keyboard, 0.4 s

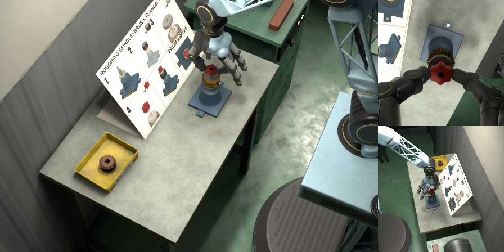R 66 1480 1153, 0 100 0, 97 0 -24, 31, tips 0 -29 175, 30 100 175, 0 26 178, -30 94 177. Camera 1656, 0 85 53, 100 0 0

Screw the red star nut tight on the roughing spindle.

> z19 thumb 0 -8 0 index 0 21 -14 middle 0 10 1 ring 0 20 -12
